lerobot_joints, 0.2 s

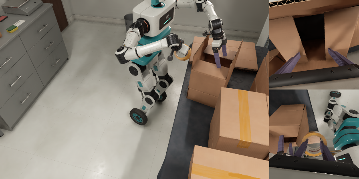R joints 97 72 -74 100 -45 91 133, 397 -238 387, -6 68 -73, -99 4 12, 52. L joints 108 -12 -103 46 -83 81 -119, 609 -70 298, 34 3 -94, -7 100 0, 128. Torso joints 355. Base. Camera 861 -1326 1248, -44 54 -71, 81 58 -6
{"right_j1.pos": 97.1, "right_j2.pos": 72.3, "right_j3.pos": -73.5, "right_j4.pos": 99.8, "right_j5.pos": -45.1, "right_j6.pos": 91.2, "right_j7.pos": 132.5, "right_grip.pos": 41, "left_j1.pos": 108.0, "left_j2.pos": -11.5, "left_j3.pos": -103.1, "left_j4.pos": 45.9, "left_j5.pos": -83.4, "left_j6.pos": 80.8, "left_j7.pos": -118.9, "left_grip.pos": 100, "t1.pos": 355.5, "forward.pos": 0.0, "left.pos": 0.0, "turn_left.pos": 0.0}

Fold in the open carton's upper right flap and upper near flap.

{"right_j1.pos": 93.1, "right_j2.pos": 69.3, "right_j3.pos": -74.4, "right_j4.pos": 97.3, "right_j5.pos": -41.2, "right_j6.pos": 85.3, "right_j7.pos": 132.9, "right_grip.pos": 63, "left_j1.pos": 108.0, "left_j2.pos": -11.4, "left_j3.pos": -103.1, "left_j4.pos": 46.1, "left_j5.pos": -83.4, "left_j6.pos": 80.7, "left_j7.pos": -118.9, "left_grip.pos": 100, "t1.pos": 355.6, "forward.pos": 0.1, "left.pos": 0.0, "turn_left.pos": 0.0}
